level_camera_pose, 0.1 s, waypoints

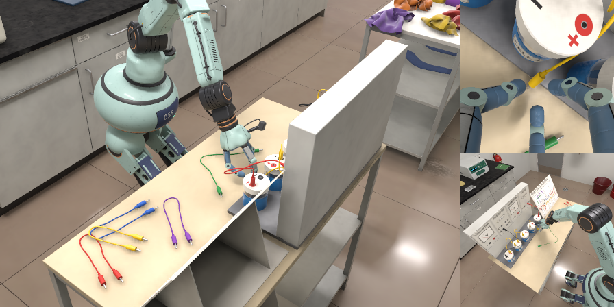R 78 925 1118, 41 87 -27, -44 -7 -89, 31, tips 0 -24 147, 20 11 147, -20 12 147. Base. Camera 984, 1 61 79, 100 -2 0
R519731530541587473456493411031t500500500i500500500m500500500 B500500500

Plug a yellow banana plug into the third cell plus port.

R521732528542586471443500418031 B499500500
